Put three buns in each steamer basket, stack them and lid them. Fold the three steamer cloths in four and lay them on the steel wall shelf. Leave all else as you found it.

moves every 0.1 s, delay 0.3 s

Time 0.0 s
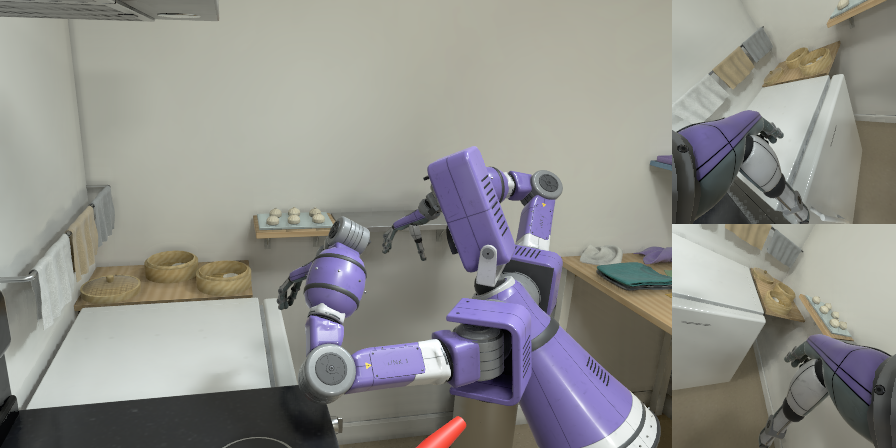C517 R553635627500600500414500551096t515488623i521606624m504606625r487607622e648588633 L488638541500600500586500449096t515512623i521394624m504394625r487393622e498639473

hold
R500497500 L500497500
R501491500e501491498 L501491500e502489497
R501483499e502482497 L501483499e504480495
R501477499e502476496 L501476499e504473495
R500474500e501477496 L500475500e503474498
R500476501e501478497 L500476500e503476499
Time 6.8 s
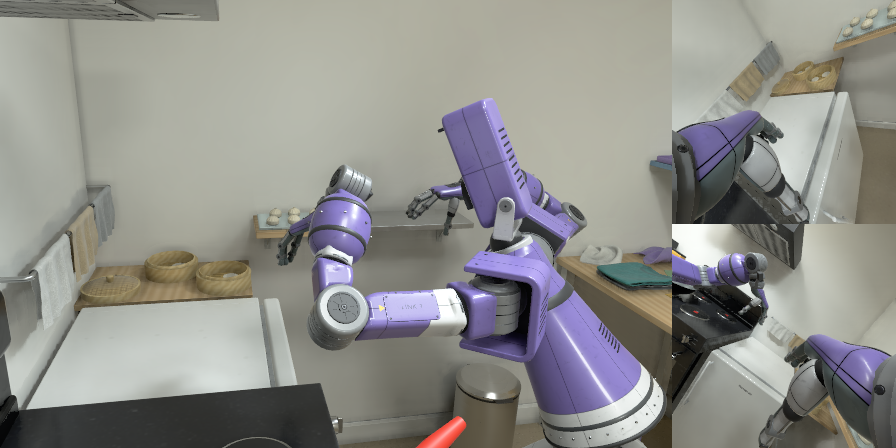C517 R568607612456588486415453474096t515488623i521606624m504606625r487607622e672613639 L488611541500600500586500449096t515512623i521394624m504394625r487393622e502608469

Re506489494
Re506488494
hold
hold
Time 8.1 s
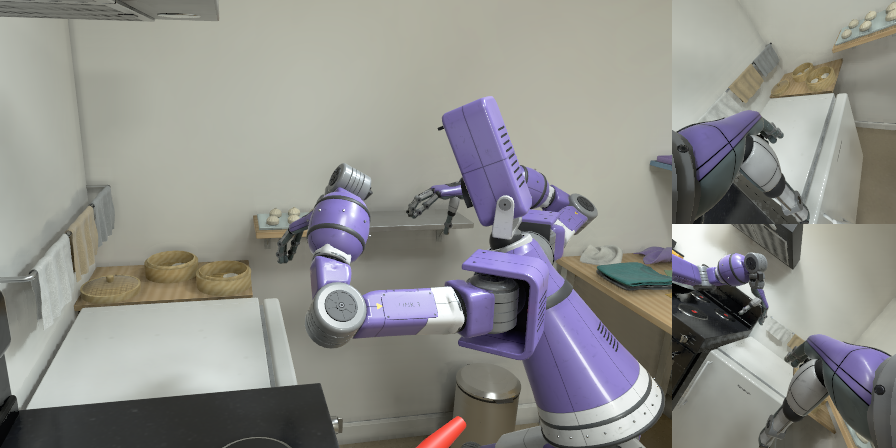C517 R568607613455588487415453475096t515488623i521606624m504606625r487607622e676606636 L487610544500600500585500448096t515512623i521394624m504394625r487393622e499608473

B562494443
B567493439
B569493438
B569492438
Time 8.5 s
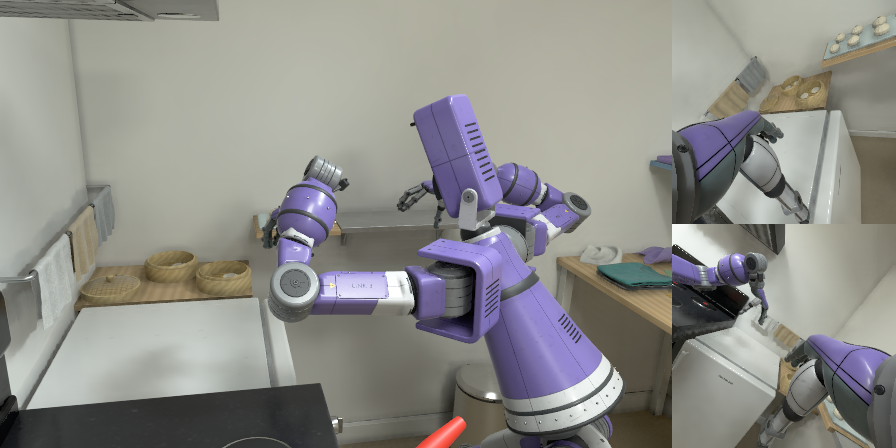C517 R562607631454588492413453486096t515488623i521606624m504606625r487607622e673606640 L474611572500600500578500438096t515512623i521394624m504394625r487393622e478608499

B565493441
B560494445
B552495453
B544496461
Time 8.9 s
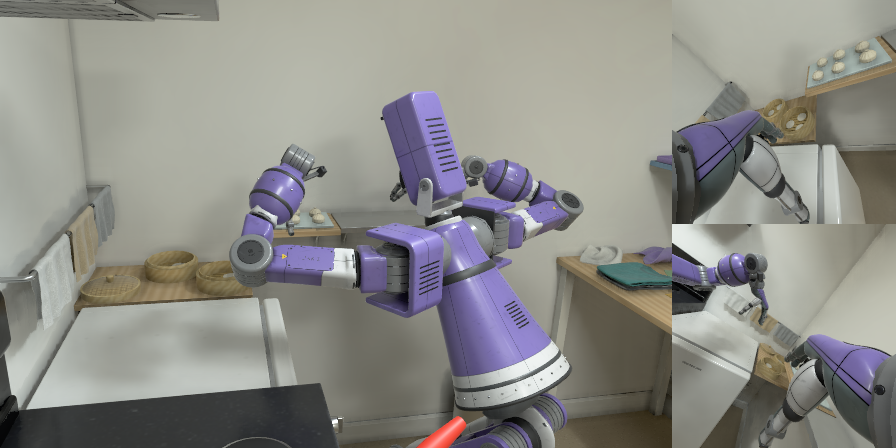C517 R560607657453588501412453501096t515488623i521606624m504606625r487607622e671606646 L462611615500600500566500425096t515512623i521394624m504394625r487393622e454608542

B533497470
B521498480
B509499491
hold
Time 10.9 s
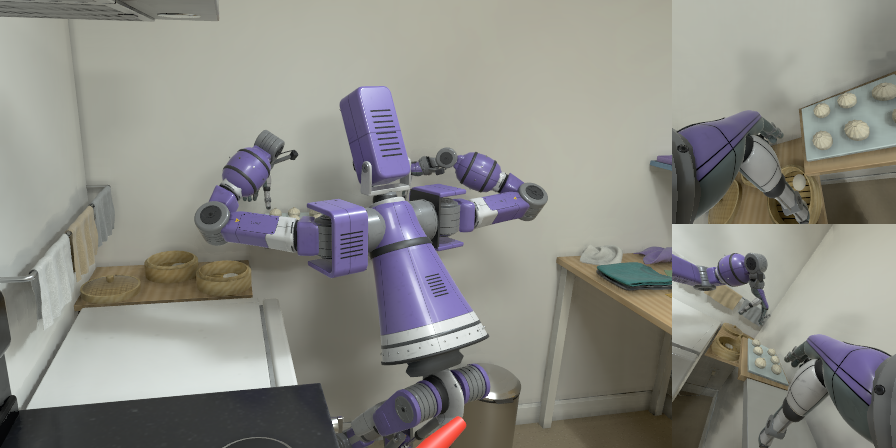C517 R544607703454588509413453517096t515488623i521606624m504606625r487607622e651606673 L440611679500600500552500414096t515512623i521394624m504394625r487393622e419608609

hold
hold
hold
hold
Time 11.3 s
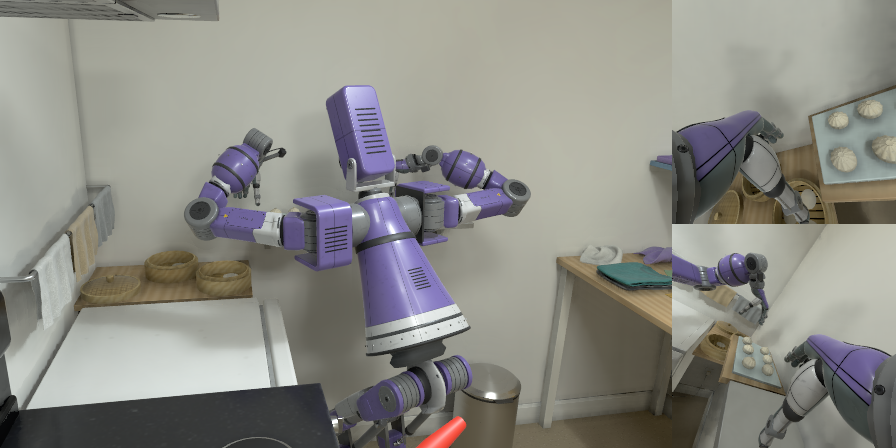C517 R538608710454589508413454517096t515488623i521606624m504606625r487607622e645606679 L435611686500600500552499414096t515512623i521394624m504394625r487393622e414608615

hold
hold
hold
hold
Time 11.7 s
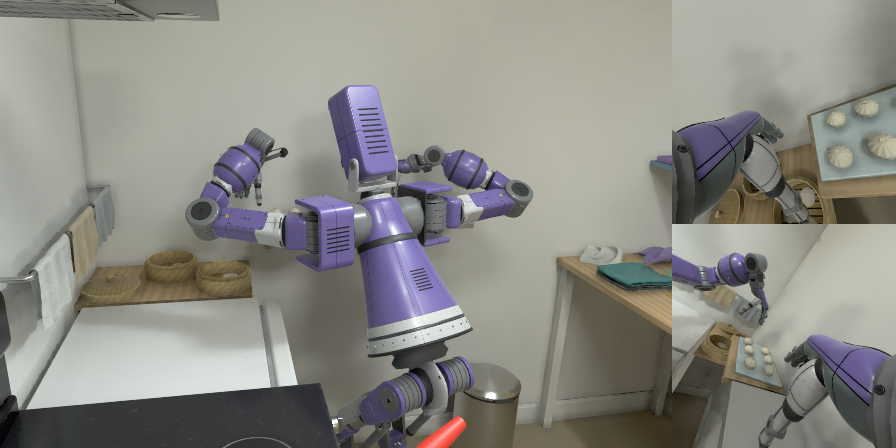C517 R539607709454588509413453517096t515488623i521606624m504606625r487607622e646606678 L436611685500600500552500414096t515512623i521394624m504394625r487393622e415608614

Li501500500r500508501
Li502500500m501500500r500538496
Li502500500m502500500r502563471
Lr502553450
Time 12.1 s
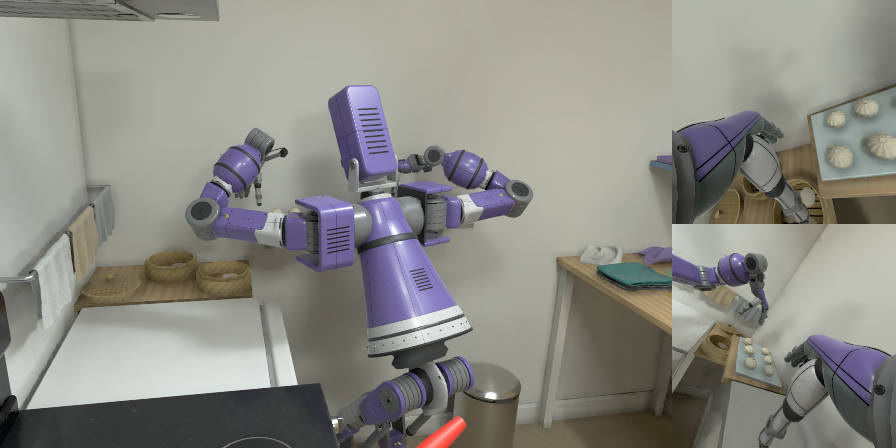C517 R539607709454588509413453517096t515488623i521606624m504606625r487607622e646606678 L436611685500600500552500414096t515512623i521394624m504394625r487393622e414608614

Lr503527454
Lr501505473
hold
Lr500499496
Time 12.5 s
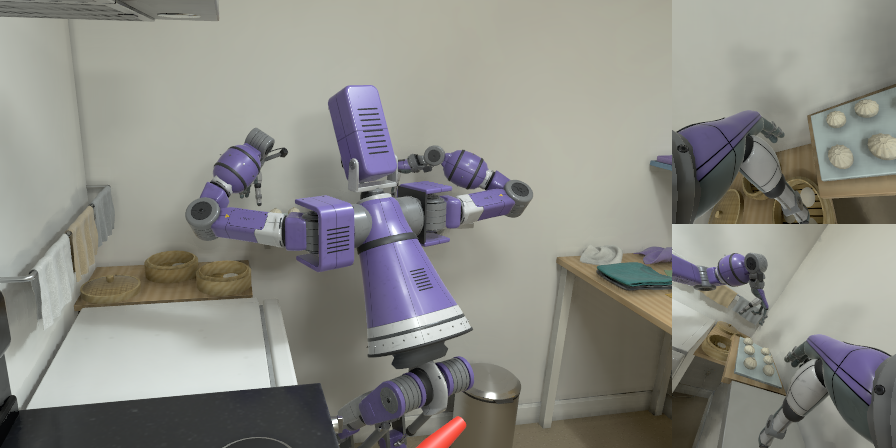C517 R539607709454588509413453517096t515488623i521606624m504606625r487607622e646606678 L436611684500600500552500414096t515512623i523394624m506394625r489459583e414608614

L502501501t500498501i500503501m500501500r500499498
L505504504t500493502i500505502m500504501r500500497e500498501
L509507507501500501500t500496501i501505501m500505500r500500499e500496500
L512510509t500496501e501495502
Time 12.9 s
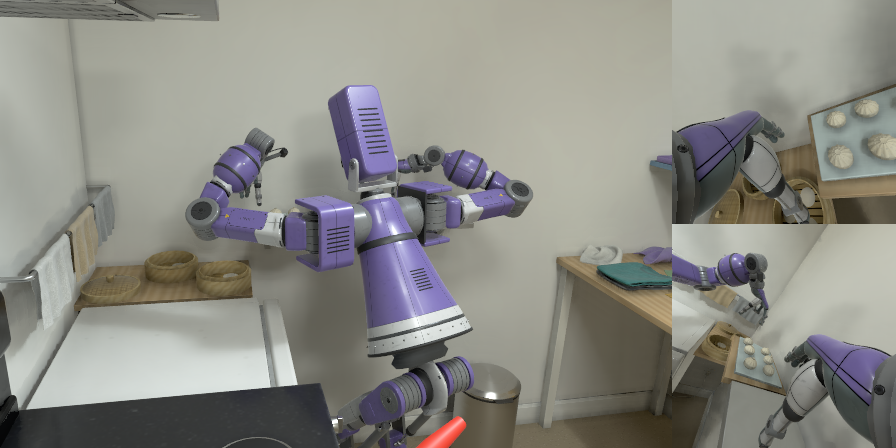C517 R539607709454588509413453517096t515488623i521606624m504606625r487607622e646606678 L436611685500600500552500414096t515512623i523394624m506394625r490460567e414608614

L517513512502501501500t500495500i500507499m500508499r500500501e501494503
L521518515502501501500i500504499m500505500e502495507
L522517516t500491500i500505498m500509500e503498512
L520514514502500500500t500496500i500501499m501505500
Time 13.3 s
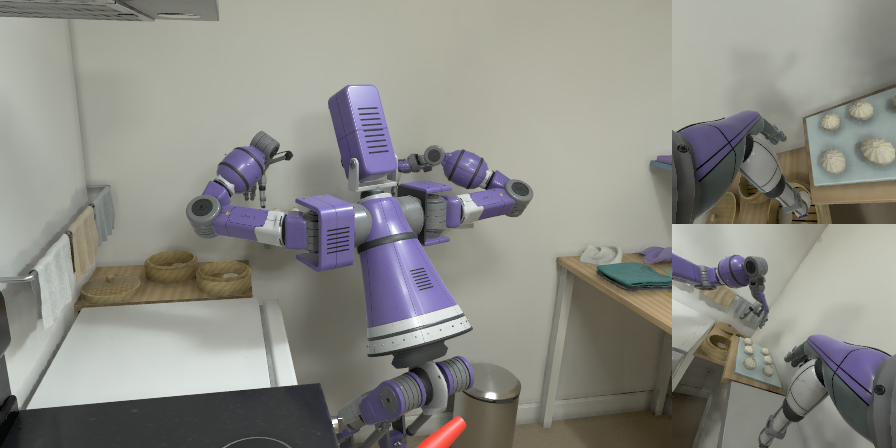C517 R539607709454588509413453517096t515488623i521606624m504606625r487607622e646605678 L440614688499600501552501414090t515507625i524403627m506399625r490460565e415607615

L515513512502500500500t500496500i500503500m501505500
L512509509t500496500i500505500m500505500
L508505505501501501500m500505500
Lt500496500
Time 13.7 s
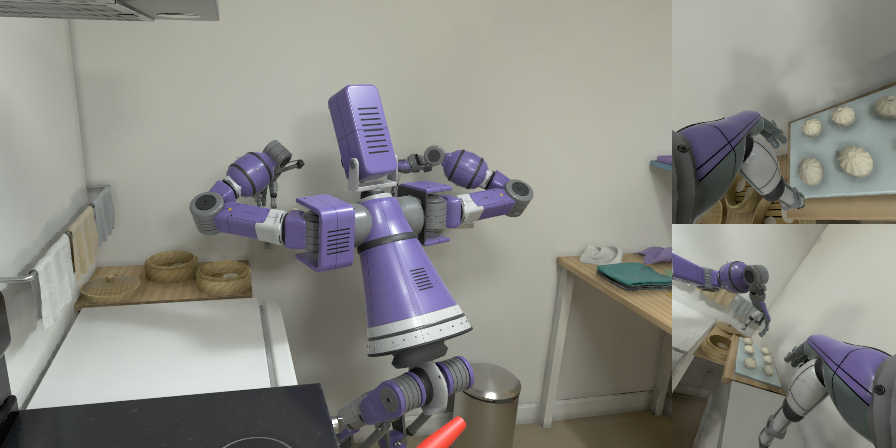C517 R539607709454588509413453517096t515488623i521606624m504606625r487607622e646605678 L448621694498600503551504414076t515499625i524408625m506408625r490460566e416606620

L501500500500500500500t500499500m500501500
L500500500t500492500i500504500m500504500r500500499
Lt499500500i500501500m500501500r500500501
L500501500t500494500i500503500m500503500r500500499
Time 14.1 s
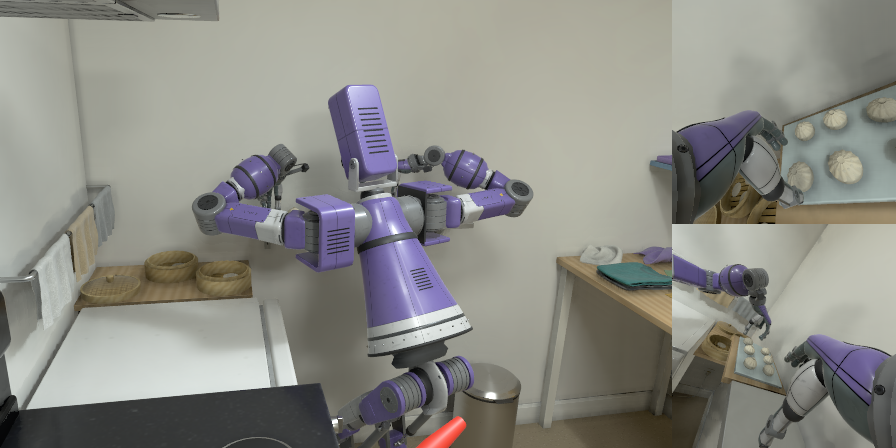C517 R539607709454588509413453517096t515488623i521606624m504606625r487607622e646605678 L451623696497600505550505414066t515494625i524413625m506413625r490460566e417607623

L500503500t500502500i500499500m500499500r500500501
L500506500
L500509500i500498500m500498500
L501512499
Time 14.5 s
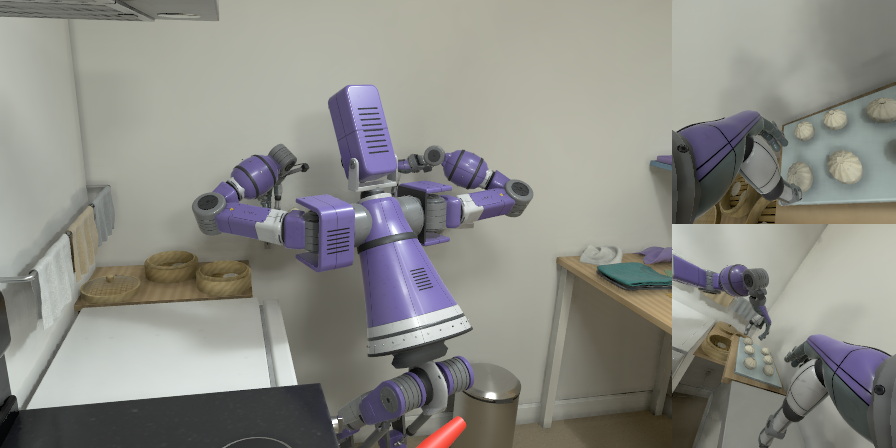C517 R539607709454588509413453517096t515488623i521606624m504606625r487607622e646605678 L451623696497600504551505414060t515490625i523416625m506415625r490460566e417607623

L501515498
L501515498
L501512500
L501509500
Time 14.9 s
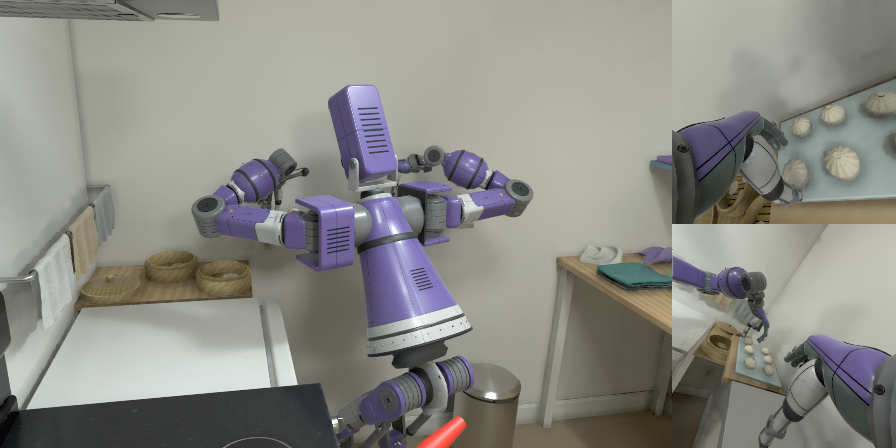C517 R539607709454588509413453517096t515488623i521606624m504606625r487607622e646605678 L451627696497600504551505414064t515492625i524414625m506414625r490460567e416609622

L501507500
L500505500
hold
hold
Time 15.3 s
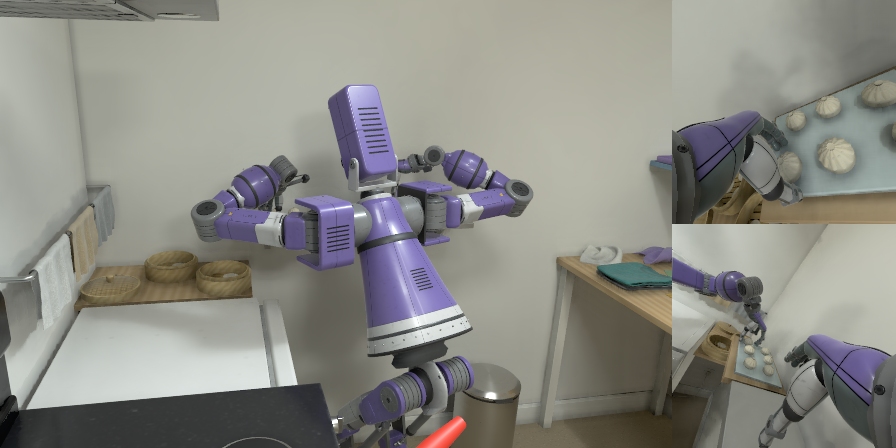C517 R539607709454588509413453517096t515488623i521606624m504606625r487607622e646605678 L451632696497600504551505414064t515492625i524414625m506414625r490460567e416611621

Lt500498500i500503500m500503500
Lt500496500i500505500m500505500
Li500505500m500505500
Lt500496500i500505500m500505500
Lt500496500i500505500m500505500
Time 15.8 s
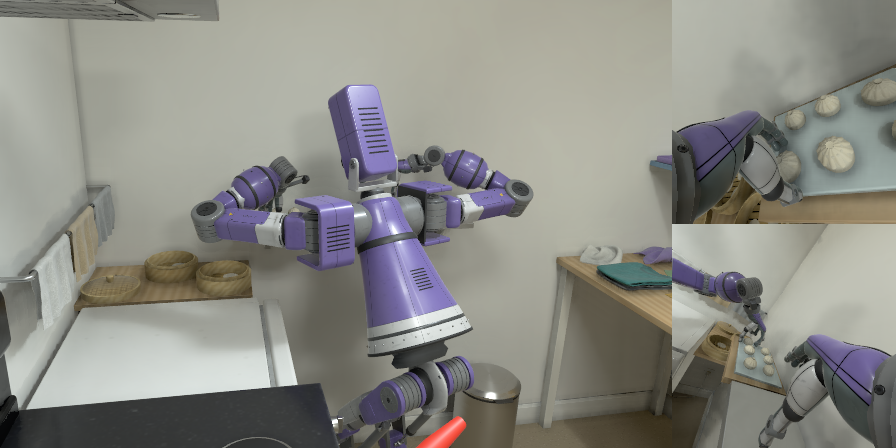C517 R539607709454588509413453517096t515488623i521606624m504606625r487607622e646605678 L451632696497600504551505414062t515492625i523415625m506415625r490460567e416612621

Lt500496500i500505500m500505500
Lt500495500i500505500m500505500
Li500505500m500505500
Lt500495500i500505500m500505500
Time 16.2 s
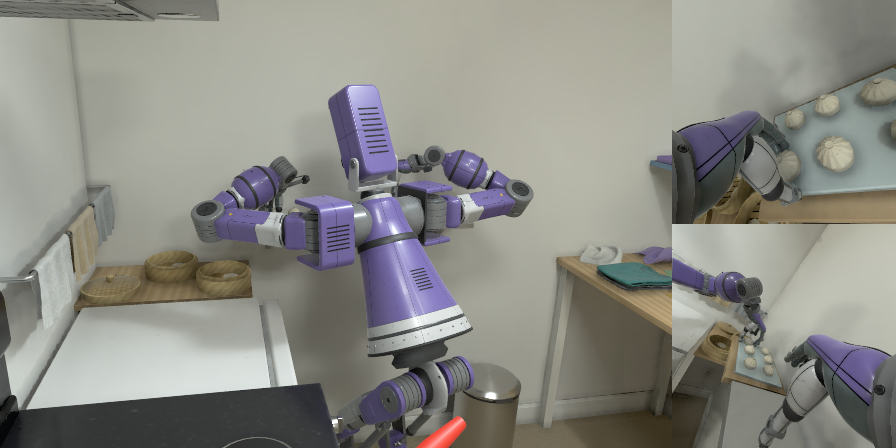C517 R539607709454588509413453517096t515488623i521606624m504606625r487607622e646605678 L451632696498600504551505414055t515491624i523422625m506422625r490460567e416612621

Lt500495500i500505500m500505500
Lt500494500i500505500m500505500
Li500505500m500505500
Lt500498500i500505500m500505500
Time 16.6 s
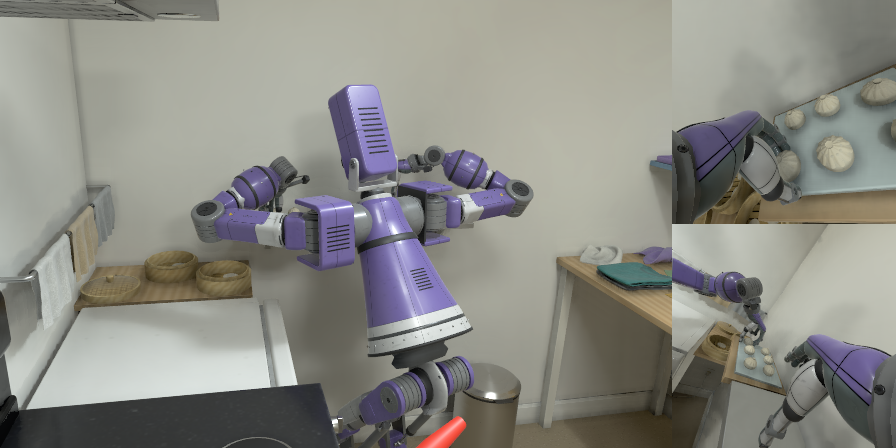C517 R539607709454588509413453517096t515488623i521606624m504606625r487607622e646605678 L451632696498600504551505414047t515490624i523428625m506428625r490460567e416612621

Li500505500m500505500
Li500505500m500505500
Li500505500m500505500
Lt501495500i500501500m500501500r500500499
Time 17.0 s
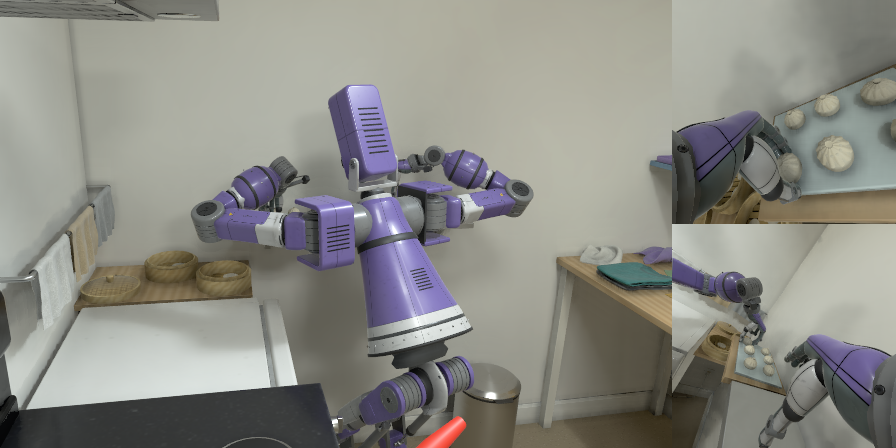C517 R539607709454588509413453517096t515488623i521606624m504606625r487607622e646605678 L451632696497600504551505414041t515490624i523434625m506434625r490460567e416612621

Lt501490500i500501499m500501499r500500497
L500502500
Lt501489499i500503499m500503499r500500497
Lr500500497
L499501501i499504499r500500497
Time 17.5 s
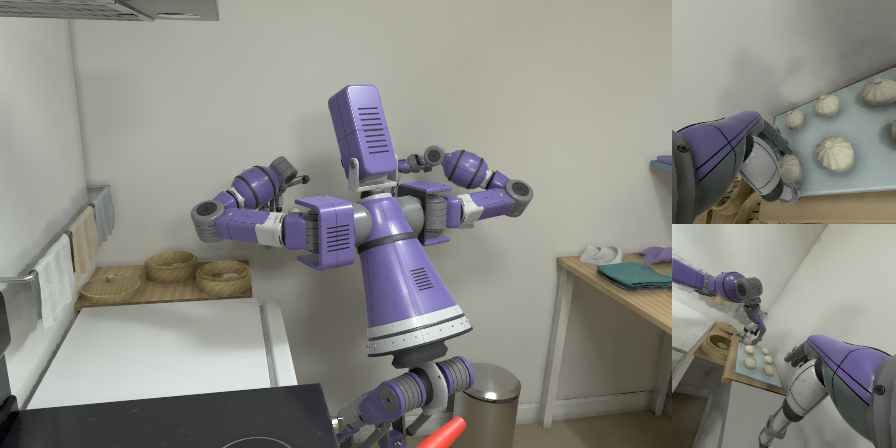C517 R539607709454588509413453517096t515488623i521606624m504606625r487607622e646605678 L451632696497600504551505414038t515490624i524437626m506437626r490460565e416612621

L500495501
L499488501r500499498
L497480499
L493476496500501500500
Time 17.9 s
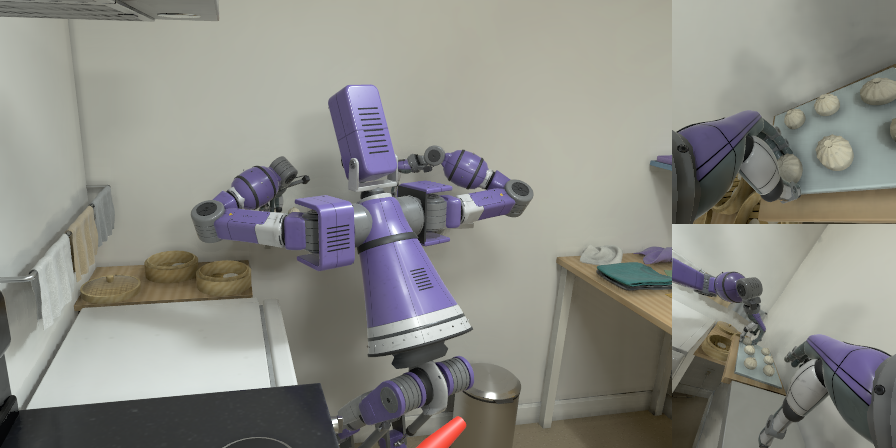C517 R539607709454588509413453517096t515488623i521606624m504606625r487607622e646605678 L451632696497600504551505414036t515488624i524437625m506437625r490460561e416611621

L480479491500503500500
L468486485500506500500t500494500m500504499r500499499
L461493481500507500500
L460498481500506500500
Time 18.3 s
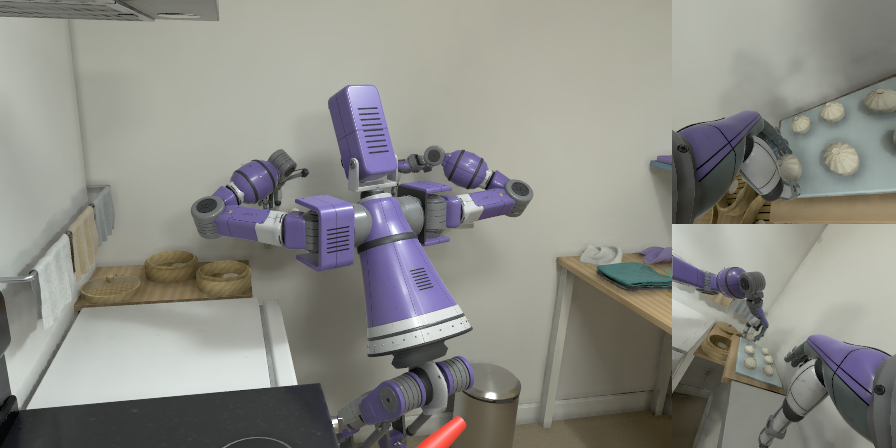C517 R539607709454588509413453517096t515488623i521606624m504606625r487607622e646605678 L450625695497600504550505414034t515487624i523437625m507437625r490459560e416608621

L459502481500506500500
L459505481500507500500
L461510481501507500500
L463516482500506500500
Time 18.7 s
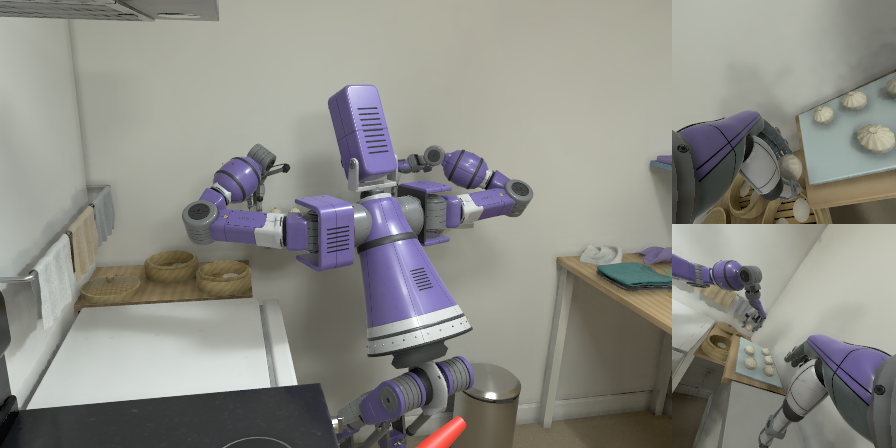C517 R539607709454588509413453517096t515488623i521606624m504606625r487607622e646605678 L436621688498600505543505410034t515486624i523438625m507438625r490458559e413609606

L467522483500506500500
L470527485500506500500
L473531484500506500500
L476533485500506500500
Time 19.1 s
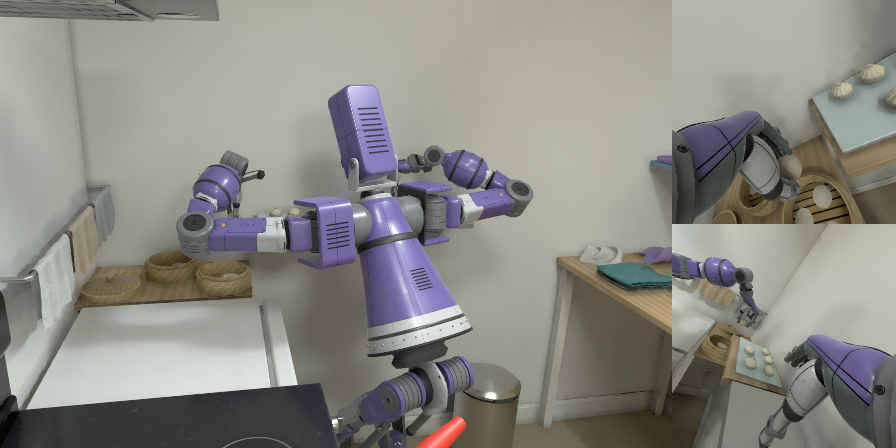C517 R539607709454588509413453517096t515488623i521606624m504606625r487607622e646605678 L420626679498600505534505406033t515486624i523438625m507438625r490458559e414611588

L480536487500505500500
L483537491500504500500
L489536495
L495531498
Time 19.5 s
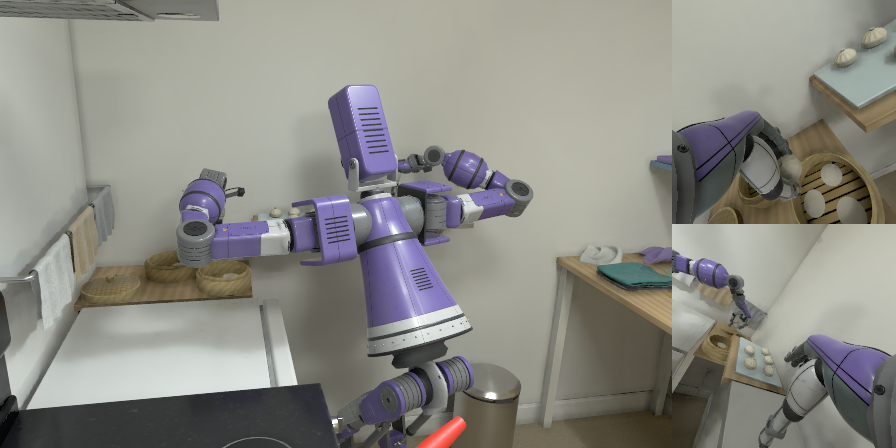C517 R539607709454588509413453517096t515488623i521606624m504606625r487607622e646605678 L409638673499600505525505403033t515486624i523438625m507438625r490458559e417612575

L499525500
L500517500
L500509500
hold
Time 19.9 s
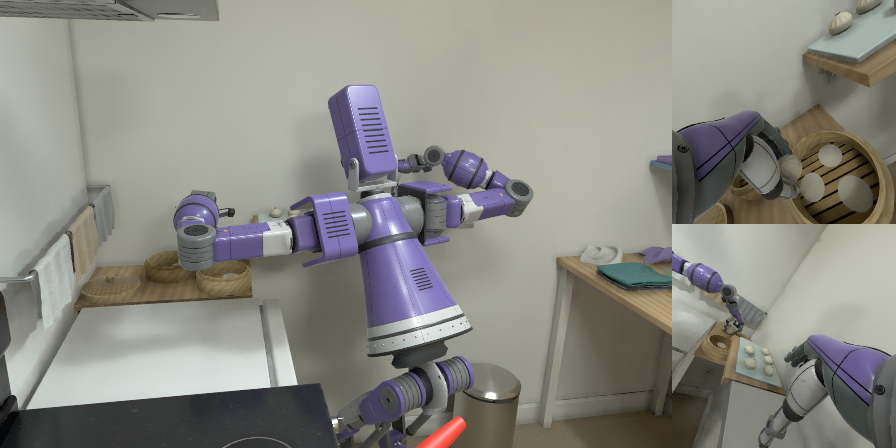C517 R539607709454588509413453517096t515488623i521606624m504606625r487607622e646605678 L404653670499600505521505402033t515486624i523438625m507438625r490458559e418613570

hold
L500500500
L500501500
L500505501
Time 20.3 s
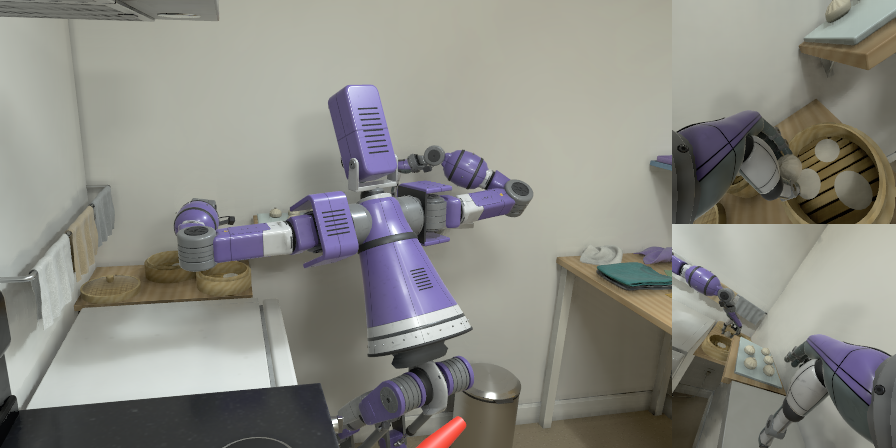C517 R539607709454588509413453517096t515488623i521606624m504606625r487607622e646605678 L404657670499600505522505403033t515486624i523438625m507438625r490458559e419613570

L499510502
L499516503
L499521503
L499524503
L499524502
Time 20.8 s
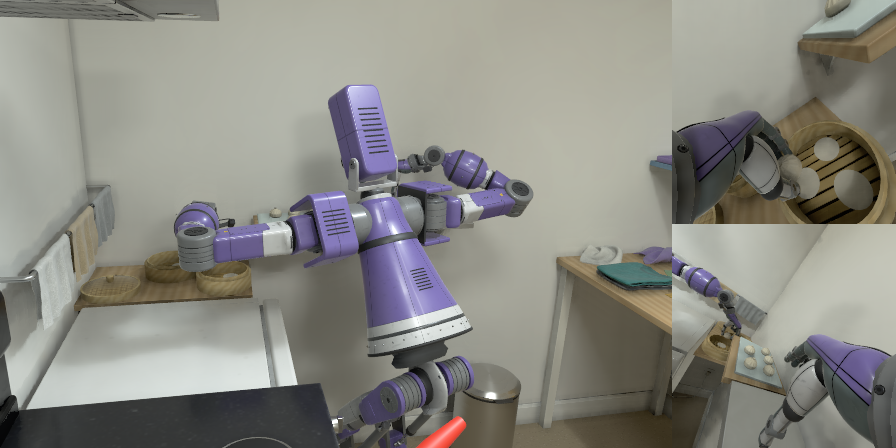C517 R539607709454588509413453517096t515488623i521606624m504606625r487607622e646605678 L403660670499600505522505403033t515486624i523438625m507438625r490458559e418614570

L499519501
L500513501
L500507500
L500503500
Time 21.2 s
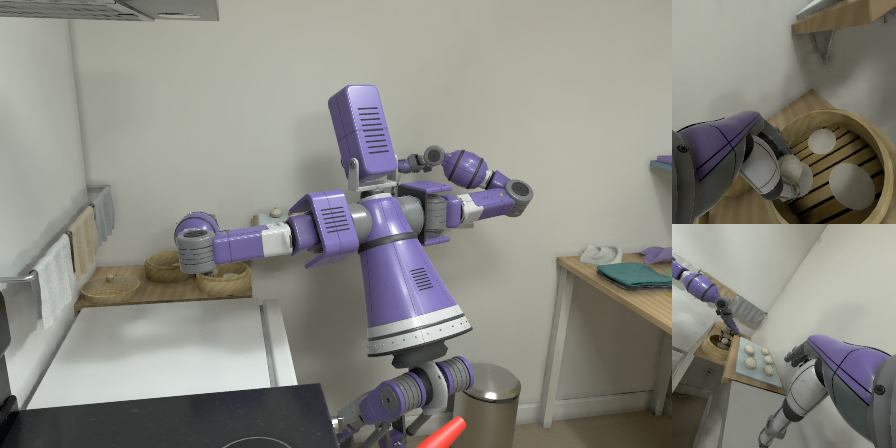C517 R539607709454588509413453517096t515488623i521606624m504606625r487607622e646605678 L403669672499600505522505402033t515486624i523438625m507438625r490458559e418616572

hold
Lt500494499i500502500
hold
L500501500
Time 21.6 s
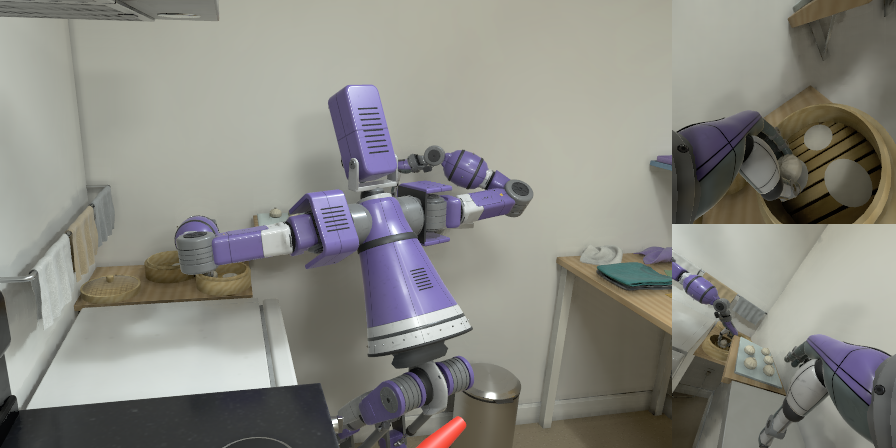C517 R539607709454588509413453517096t515488623i521606624m504606625r487607622e646605678 L403672672499600505522505402033t515486624i523438625m507438625r490458559e418617572

L500502501
L500504501
L500504501
L500503500
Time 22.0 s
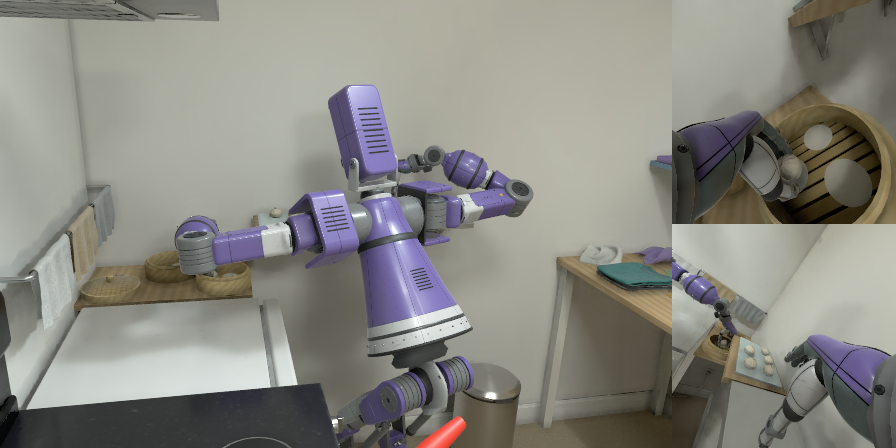C517 R539607709454588509413453517096t515488623i521606624m504606625r487607622e646605678 L403672672499600505522505402033t515486624i524438625m507438625r490458559e418617572

L501503500
L501503500
L500500500
hold
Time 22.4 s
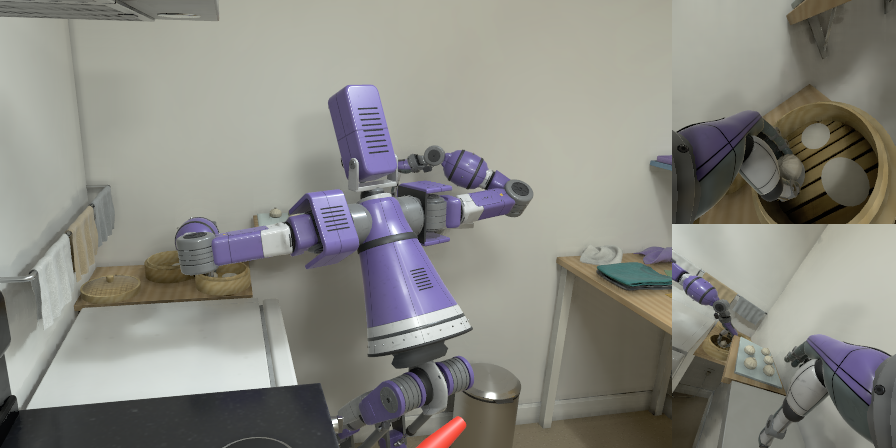C517 R539607709454588509413453517096t515488623i521606624m504606625r487607622e646605678 L403673672499600505522505403032t515486624i524438625m507438625r490458559e418617572

hold
hold
hold
hold
Lt501496500i500502500
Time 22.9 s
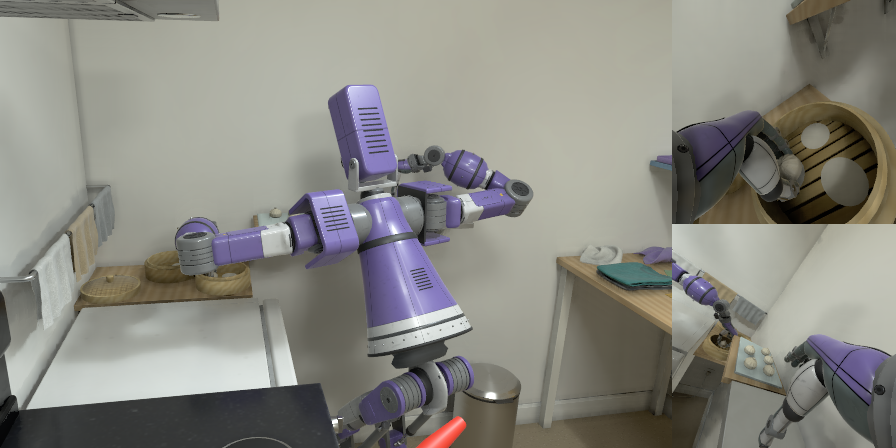C517 R539607709454588509413453517096t515488623i521606624m504606625r487607622e646605678 L403673672499600505522505402032t514485624i524438625m507438626r490458559e418618572

Lt500499500i500501500m500501500
Lt500501500i500499500m500499500
Lt500501500i500498500m500498500
Lt500502500i500497500m500498500
Lt500503500i500497500m500497500
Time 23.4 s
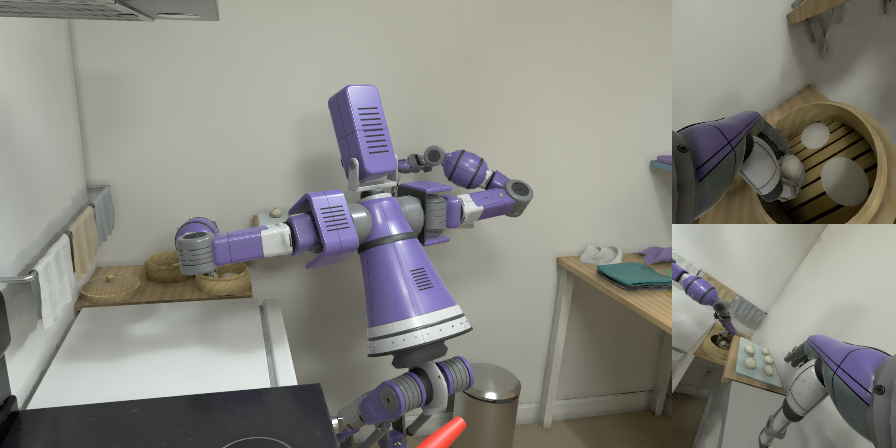C517 R539607709454588509413453517096t515488623i521606624m504606625r487607622e646605678 L403673672499600505522505402033t514486624i524438626m507438626r490458559e418618572

Lt500506500i500492500m500491500r500501502
Lt501506500i500487500m500483499r500501504
Lt501503501m499483499r500501505
L500500500t501500500m499486498r500501505
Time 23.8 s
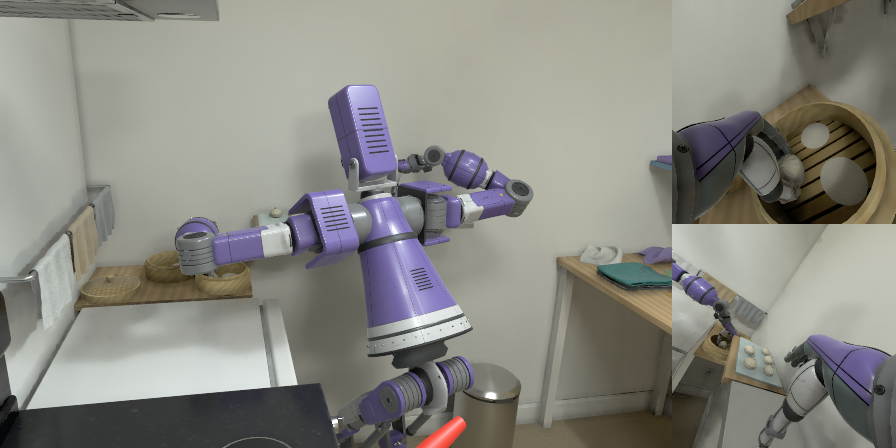C517 R539607709454588509413453517096t515488623i521606624m504606625r487607622e646605678 L403673672499600505522505403039t514489624i524434626m507435626r490458559e418617572

Lm499492499
Lt500492500m500501501
Lr500500501
hold
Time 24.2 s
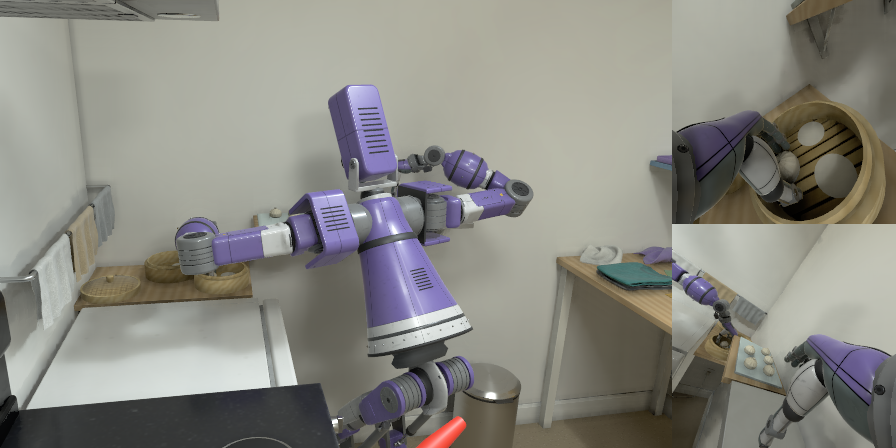C517 R539607709454588509413453517096t515488623i521606624m504606625r487607622e646605678 L403673672499600505522505402058t515492624i524422626m506417624r490460565e418617572

Lt500499500i500501500m501500500
L500499500t500495499i500503499m500502499r500500499
L500494500t500494499r500500497
L500486500m500503500
L500478500t500502501i500498501r500500501
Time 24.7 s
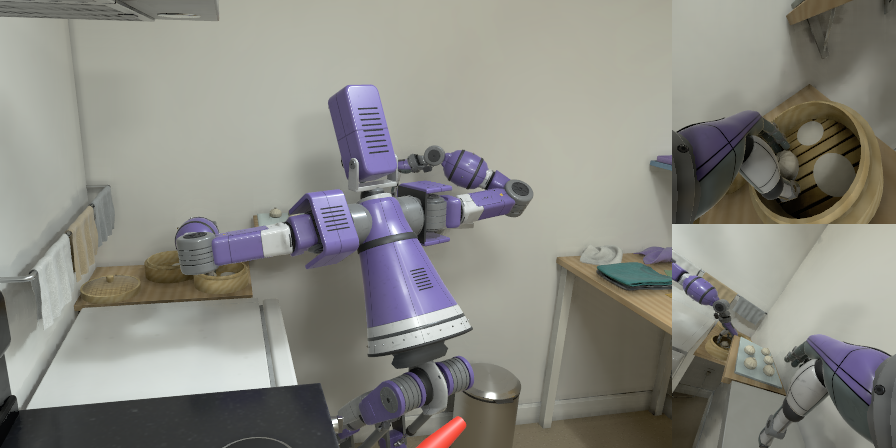C517 R539607709454588509413453517096t515488623i521606624m504606625r487607622e646605678 L403673672499600505522505403050t515486624i524422626m506419625r490460566e418617572

L500471500t500503501i500497501
L501464500i500498500
L503459500500499500500t500503500i500497500m500498500r500500501
L506455502501495500500
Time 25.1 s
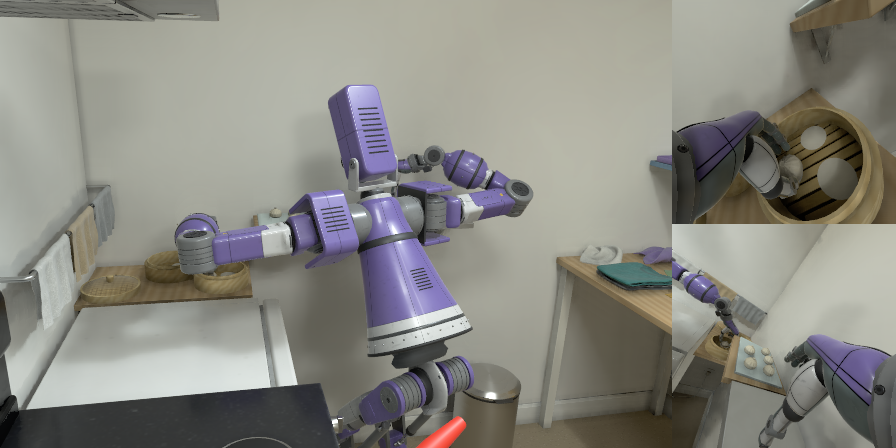C517 R539607709454588509413453517096t515488623i521606624m504606625r487607622e646605678 L403668672499600505522505403043t515481624i524424625m507422625r490460564e418616572

L509455504501491500500t500503500m500497500
L510456506502489501500t500503500i500498500m500497500
L511459506502489501500i500497500
L516460507501488500500t500503500m500497500
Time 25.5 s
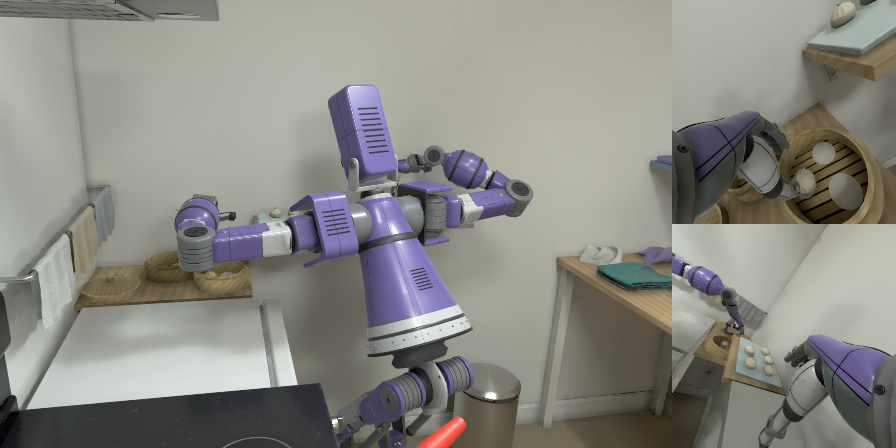C517 R539607709454588509413453517096t515488623i521606624m504606625r487607622e646605678 L404652672499600506524506403050t515485624i524420626m507421625r490460566e418614572

L522462509501488500500
L529467512501488500500e494496535
L533474512500489500500
L537477512499489500500
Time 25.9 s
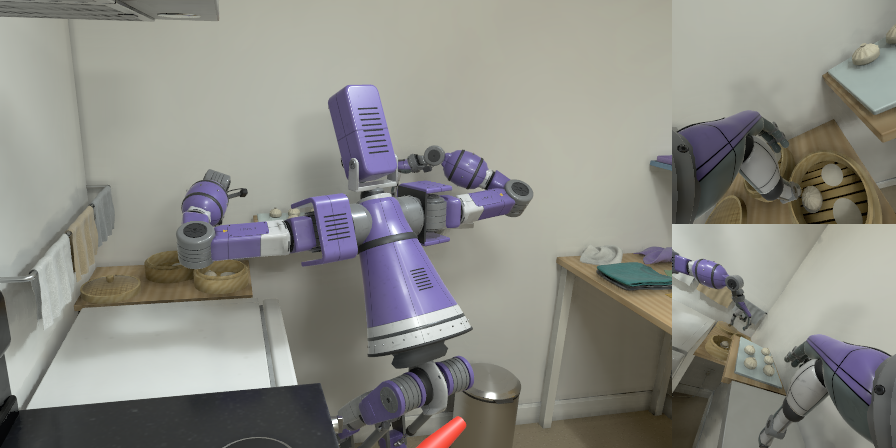C517 R539607709454588509413453517096t515488623i521606624m504606625r487607622e646605678 L409634675497600508540508409056t515488624i524418626m507418625r490460566e416614578

L538480511499489500500
L540484513499491500500
L540490515499495499500e505484543
L542495517498498499500e507478539
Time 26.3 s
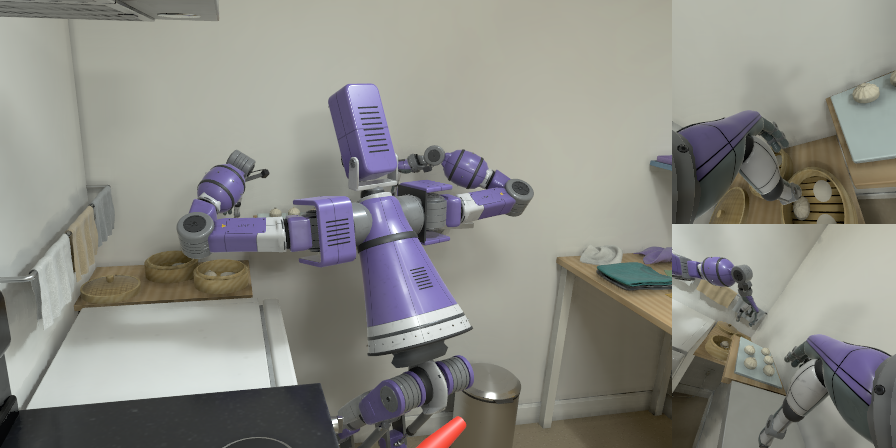C517 R539607709454588509413453517096t515488623i521606624m504606625r487607622e646605678 L422622680495600508554509417058t515490624i524417626m507416625r490460566e413612594

L543498518498500499500e509474535
Re500498499 L542500517497500498500e511474532
L542500518e514471531
L542500518498500498500e516471530
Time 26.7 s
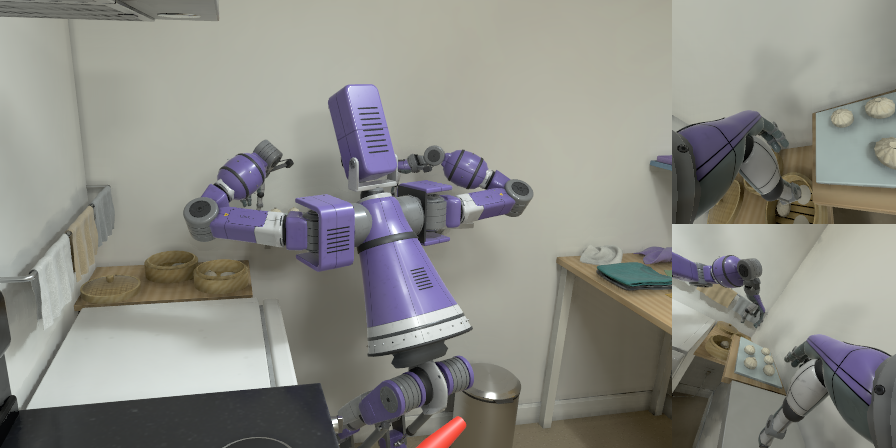C517 R539607709454588509413453517096t515488623i521606624m504606625r487607622e646605678 L439617686495600506562507422058t515490624i524417626m507416625r490460566e414606612

L539501517498501498500e518472527
L536510515498501498500e517477523
L529520513498500498500e514489520
L517527508
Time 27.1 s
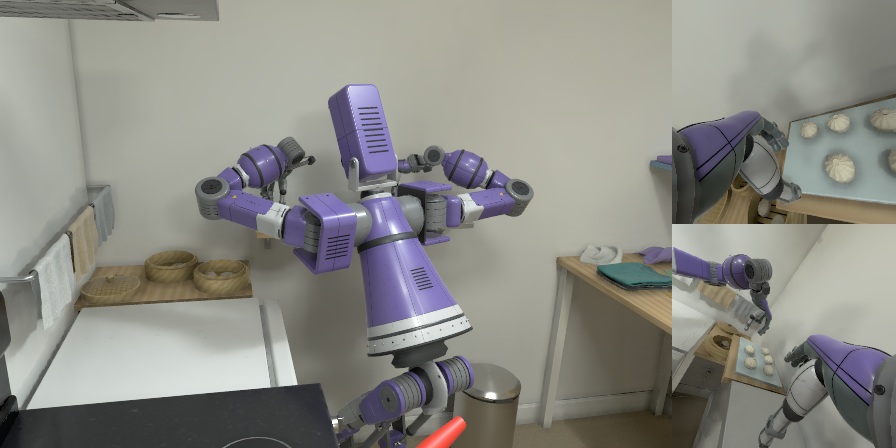C517 R539607709454588509413453517096t515488623i521606624m504606625r487607622e646605678 L456617694497600503562504422058t515490624i524417626m507416625r490460566e419594625

L506527504
L500522501
L500517500
L500509500
